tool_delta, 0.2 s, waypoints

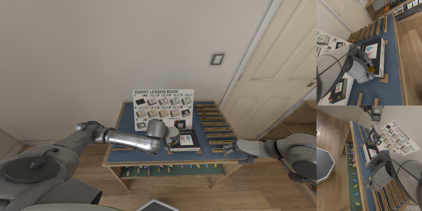R 362 526 208, 0 100 0, -82 0 57, 41, tips 14 22 134, 26 79 135, 7 79 135, -11 44 71. L 86 595 331, -1 100 1, -84 -1 -54, 18, tips 16 -33 134, 26 -67 135, 7 -67 135, -11 -45 63. Base. Head 18 41. Camera 1465, 0 66 75, 100 0 0

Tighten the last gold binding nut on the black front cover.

R499499500500500501499t500500500i500500500r500500500 L500500500501501549485t501484495i499507498m500506498r500499498 B500500500 E500500
